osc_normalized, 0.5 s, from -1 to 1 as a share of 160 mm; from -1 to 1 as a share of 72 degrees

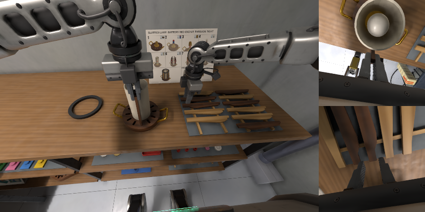R 478 -172 71, 0 0 -100, -100 2 0, 31. L 374 45 200, 0 1 -100, 4 -100 -1, 7. Base. Head -5 48. Camera 119 -7 428, 67 -6 -74, -9 -100 0

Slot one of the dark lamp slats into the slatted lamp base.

[0.000, 0.000, 0.000, 0.000, 0.000, 0.000, 0.44, 0.005, 0.000, -0.027, 0.000, 0.000, 0.000, 1.00, 0.000, 0.000, 0.000, 0.000, 0.000]
